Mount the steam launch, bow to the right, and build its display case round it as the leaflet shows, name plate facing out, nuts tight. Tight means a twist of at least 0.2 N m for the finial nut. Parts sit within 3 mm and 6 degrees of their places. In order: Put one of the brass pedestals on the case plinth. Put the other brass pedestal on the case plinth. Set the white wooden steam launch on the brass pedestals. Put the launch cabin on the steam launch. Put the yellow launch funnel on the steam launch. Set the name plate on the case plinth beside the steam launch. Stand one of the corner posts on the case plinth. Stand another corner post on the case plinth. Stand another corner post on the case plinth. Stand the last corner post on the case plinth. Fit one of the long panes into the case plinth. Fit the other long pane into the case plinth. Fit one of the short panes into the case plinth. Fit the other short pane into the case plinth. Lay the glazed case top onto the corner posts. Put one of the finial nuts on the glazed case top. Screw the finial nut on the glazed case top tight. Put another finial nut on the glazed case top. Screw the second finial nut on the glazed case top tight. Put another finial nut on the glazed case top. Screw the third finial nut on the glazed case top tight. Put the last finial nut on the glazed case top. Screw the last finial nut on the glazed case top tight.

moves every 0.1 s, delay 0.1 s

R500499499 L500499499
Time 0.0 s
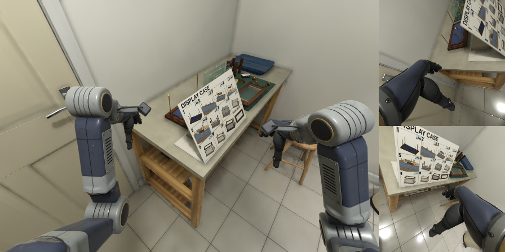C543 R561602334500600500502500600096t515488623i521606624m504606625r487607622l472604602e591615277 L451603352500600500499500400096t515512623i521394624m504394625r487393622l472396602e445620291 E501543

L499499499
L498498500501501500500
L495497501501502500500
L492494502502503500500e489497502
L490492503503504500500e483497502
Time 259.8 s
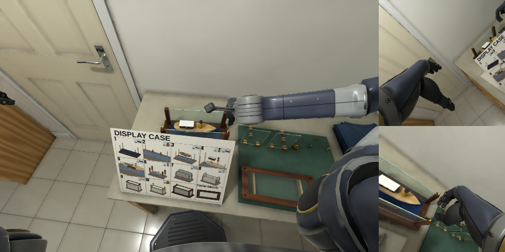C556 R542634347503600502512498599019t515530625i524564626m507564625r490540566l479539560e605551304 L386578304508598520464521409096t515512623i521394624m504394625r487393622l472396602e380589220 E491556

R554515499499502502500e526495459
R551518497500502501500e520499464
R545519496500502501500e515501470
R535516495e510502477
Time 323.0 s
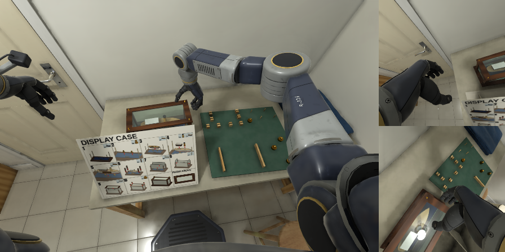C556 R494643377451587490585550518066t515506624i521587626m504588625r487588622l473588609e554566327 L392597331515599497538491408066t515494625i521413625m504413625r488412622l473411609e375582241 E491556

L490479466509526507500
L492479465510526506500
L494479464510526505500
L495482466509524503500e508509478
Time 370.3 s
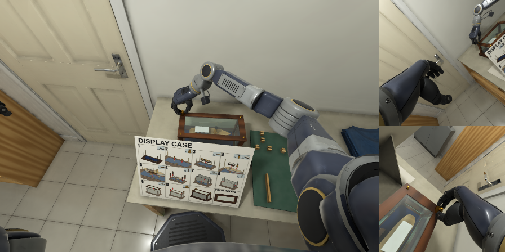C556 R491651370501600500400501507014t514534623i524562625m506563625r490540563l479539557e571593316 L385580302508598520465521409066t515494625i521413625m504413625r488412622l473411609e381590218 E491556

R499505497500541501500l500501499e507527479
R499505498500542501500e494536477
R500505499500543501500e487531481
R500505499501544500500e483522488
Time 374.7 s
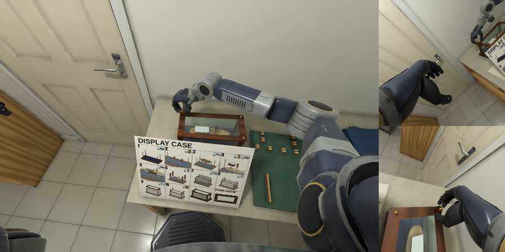C556 R491649369501600500414501551025t515527624i523567625m506567625r490540566l479539559e579589314 L385580302508598520465521409066t515494625i521413625m504413625r488412622l473411609e381590217 E491556

R501498500500463500500t500502500i501498500m500498500
R501500500500459501500t500504500i501496500m500495500
R502502500500455501500i500496500e457490517
R501504499500468501500t500504500i500495500m500495500
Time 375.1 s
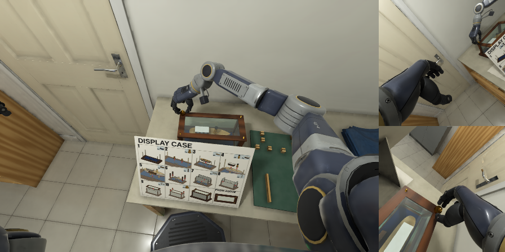C556 R492649369501600500400501504023t515528624i524566625m506566625r490540566l479539559e569589318 L385580302508598520465521409066t515494625i521413625m504413625r488412622l473411609e381590217 E491556

R500507499501490500500t500503500i500496500m500499500
R502507499501515499500t500499500i499500500m500499500
R503506498500535499500t500507498i499499499m500497499r500500499l500500499
R503504499500543500500m500495498r500500498l500500498e536508486
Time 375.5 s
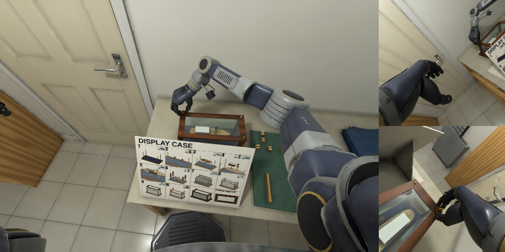C556 R492651369501600500402501478017t515530625i524561625m506563626r490540566l479539559e565588320 L385580302508598520465521409066t515494625i521413625m504413625r488412622l473411609e382590217 E491556

R502501500501542500500t501509498i500497499m500493497r500500497l500500497e530500490
R501501499501539500500i500496499m500492497r500500497e520504490
R500501498500538501500t501509498i499495499m500491497r500500497l500500498e509518486
R500500498500538501500t501510497r500500497l500501498e499530482
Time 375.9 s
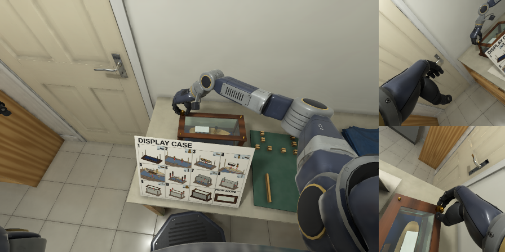C556 R491652369501600500405501532017t515531624i524562625m506564626r490540563l479539557e577590315 L385580302508598520465521409066t515494625i521413625m504413625r488412622l473411609e381590218 E491556

R500500499501540500500t502512496m499490496l500501498
R500500499501543500500t502513496i499495498r499501498l500501498
R500500499501545500500t502514496i499494498r499501498l500501498
R500500500501548500500
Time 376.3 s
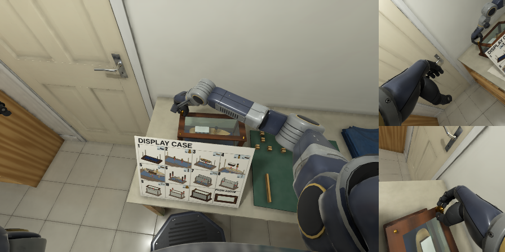C556 R491652369501600499446501584016t515531624i524562625m506563626r490541560l478540554e574601309 L385580302508598519465521409066t515494625i521413625m504413625r488412622l473411609e381590218 E491556

R500500500502551500500t502515495i499493498m500490496r500501498l500501498
R500499501502552500500e455502508
R500499501501552500500
R500499502501553500500t502516495r500501499
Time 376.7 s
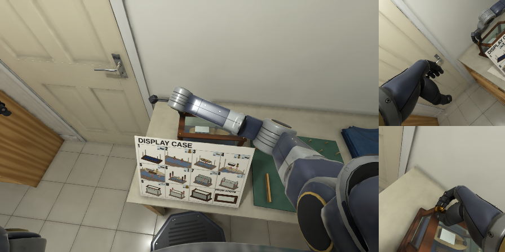C556 R491652370500600499519501598015t515531624i524561625m506562625r490542557l478542552e558605311 L385580302508598520465521409066t515494625i521413625m504413625r488412622l473411609e381590218 E491556

R500499502502553500500e445485507
R501499502502549500500
R501499502501545500500
R501497501501537500500t502511497i499497499m500494497
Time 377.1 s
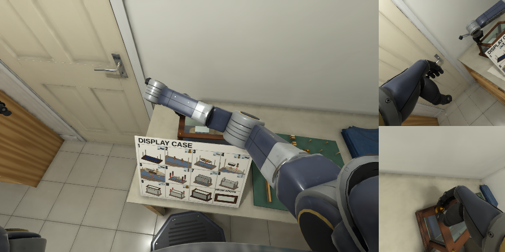C556 R491652370500600499582500557015t514531624i524560625m505562625r490543556l478542551e535600314 L385580302508598520465521409066t515494625i521413625m504413625r488412622l473411609e381590218 E491556

R501493501502520500500t501503500i500499500m500498500
R501489501502505500500t500499500i500501500m500501500
R502490500t500497500i500502500m500502500
Ri500503500
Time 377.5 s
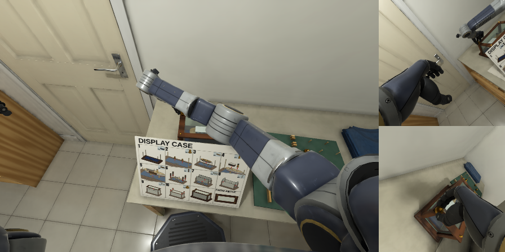C556 R491651370501600499597500526017t513530624i524561625m505564626r490543556l478542551e525594313 L385580302508598519465521409066t515494625i521413625m504413625r488412622l473411609e381590217 E491556

Rt501497500i500504500m500503500r500499504l500500502
Rl501498505
R500499500500494500500i500503500r500497504l500499503
R500499500500476500500m501501500r500499505l501497504e525511502
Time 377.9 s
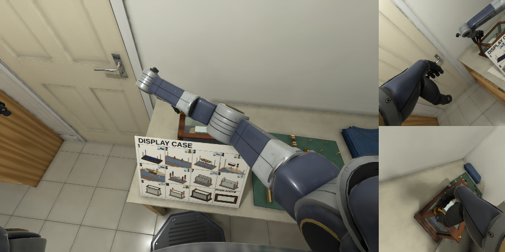C556 R491649370500600500596500526023t514528624i524565625m505566626r490542559l478542553e525594314 L385580302508598520465521409066t515494625i521413625m504413625r488412622l473411609e381590218 E491556

R501499499500459501500r500499505l501499504
R502499497500451501500r500501503l501499503
R501499497500449500500r500500502e551515495
R500500497500448500500l500500501
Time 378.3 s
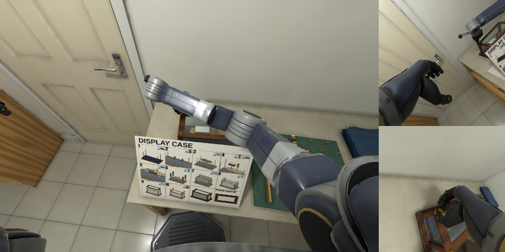C556 R491649370500600500576500565025t514527624i524567625m506567626r490540565l479539558e542601313 L385580302508598519465521409066t515494625i521413625m504413625r488412622l473411609e381590217 E491556

R500500498500448500500e550507491
R501500498500448500500
R502499498500448501500e543497492
R502499498500451501500
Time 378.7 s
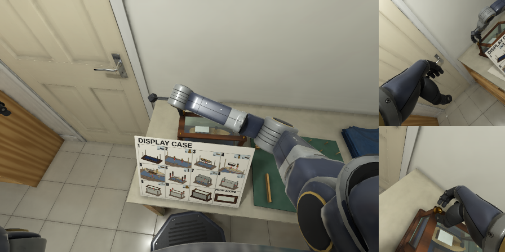C556 R491649370501600500495500600025t514527624i524567625m506567626r490540566l479539559e564605310 L385580302508598520465521409066t515494625i521413625m504413625r488412622l473411609e381590218 E491556

R502499499500455501500
R502499500499458501500
R502498501499460501500
R502498501500461501500e503481511
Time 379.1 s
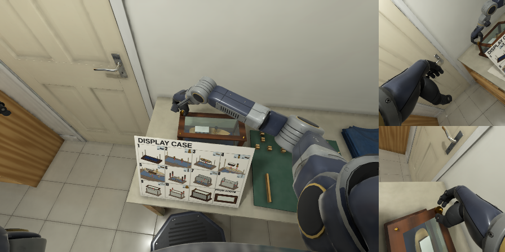C556 R490649369501600500437501578025t514527624i524567625m506567626r490540566l479539560e575600309 L385580302508598520465521409066t515494625i521413625m504413625r488412622l473411609e381590218 E491556

R502499501500462501500
R502499501499462500500
R502499500499460500500t501503501i499496501m500494500
R502500500500456501500
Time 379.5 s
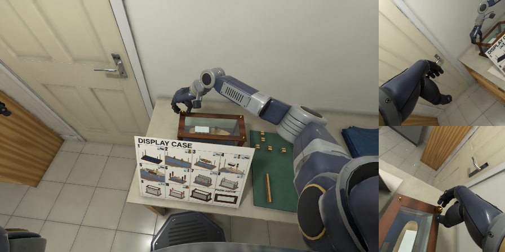C556 R491650369501600500404501529025t514527624i524567625m506567626r490540566l479539560e573594314 L385580302508598519465521409066t515494625i521413625m504413625r488412622l473411609e381590217 E491556

R501501500500457501500t500504500i500495500m500494499
R500504499500475501500t500505499i500495499m500499499
R501507498500497500500i500497499m500496499e495498502
R503506498501522499500t501507498i499497499m500496499r500501498l500501498e523508492
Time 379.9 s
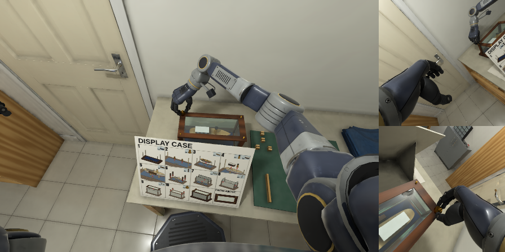C556 R491650369500600500406500467015t515531624i524561625m506561625r490540566l479539560e560590320 L385580302508598519465521409066t515494625i521413625m504413625r488412622l473411609e381590217 E491556

R503505499501541499500r500500497e538516483
R502505499500546500500r500500497l501500497e535515481
R501505498500544500500t502505499r500500497l500500498e523518481
R500505498500542500500m500495498e509529477
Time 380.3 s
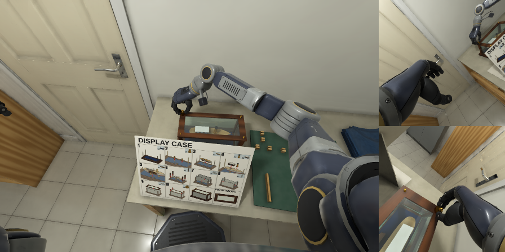C556 R491651370501600500400501507014t514533624i524561625m506562626r490540564l478540558e572594315 L385580302508598520465521409066t515494625i521413625m504413625r488412622l473411609e381590218 E491556

R500505498500542500500e497535475
R500505498500543500500e490529480
R500505498500544501500
R500504499500545501500
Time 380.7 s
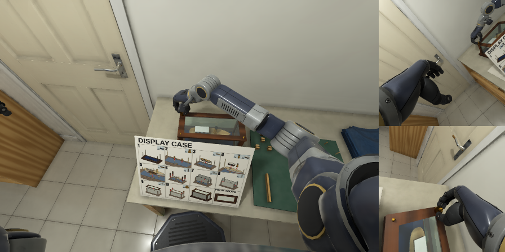C556 R491651370501600500430501572014t514532624i524561625m507562625r490540561l478540556e572606306 L385580302508598520465521409066t515494625i521413625m504413625r488412622l473411609e381590218 E491556

R499504499500548500500
R499505499501551500500e464505505
R499505500501552500500e459498510
R499504500500552500500t504506499l501500499e453493512
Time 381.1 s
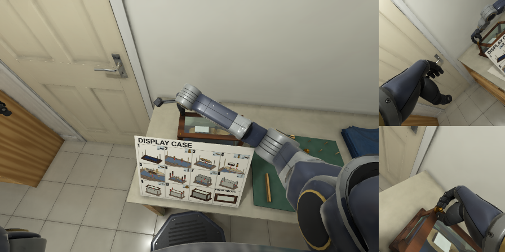C556 R491651370500600500495500600014t513532624i523561625m507562625r490540561l478540556e561611306 L385580303508598520465521409066t515494625i521413625m504413625r488412622l473411609e381590218 E491556

R500504500500553500500e449488511
R500504501501553500500e447484509
R500504501501550500500e449480507
R500504501501546500500e451475506
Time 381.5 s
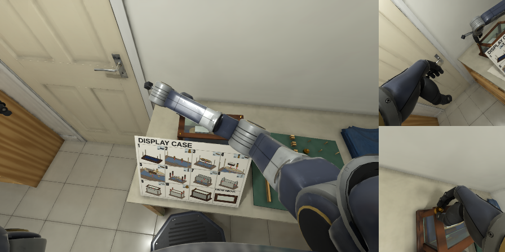C556 R491651371500600499568501573014t513531624i523560625m507561625r490540561l479540555e540605311 L385580303508598520465521409066t515494625i521413625m504413625r488412622l473411609e381590218 E491556

R500502501501539500500t503504499i500499500m500497499
R500498500501521500500t501501500i500499500m500499500
R500494500t500498500i500501500m500501500
Rt500496500i500502499m500502499
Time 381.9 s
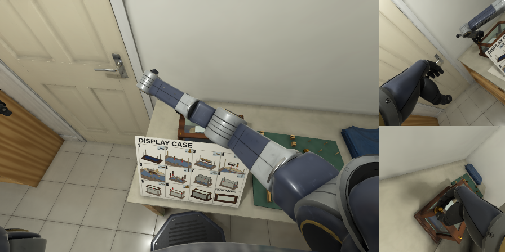C556 R491651370500600499596500529014t513532624i523561625m507562625r490540561l479540555e524596312 L385580303508598520465521409066t515494625i521413625m504413625r488412622l473411609e381590218 E491556

R501496500t500495500i500504500m500503499
Rt500497500i500504500m500503500r500500501l500500501
Rt501499501i500503501r500500502l500500502
Ri500502500m500501500
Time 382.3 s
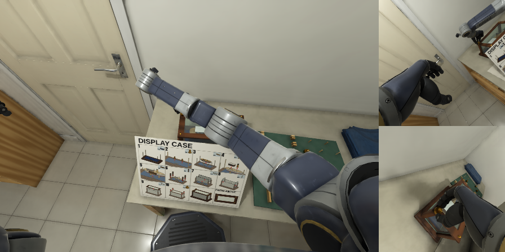C556 R491649370500600499596500528021t513528624i523563625m507565625r490540561l479540555e524596312 L385580302508598519465521409066t515494625i521413625m504413625r488412622l473411609e381590217 E491556

R501500500501499500500t501500500i500502500r500500502l500500502
R501500500500485500500i500501500r500500502l500500502
R501499499500466500500t501503500m500499501r500500503l500499502
R502500497500455500500t501505500i500496500m500496500
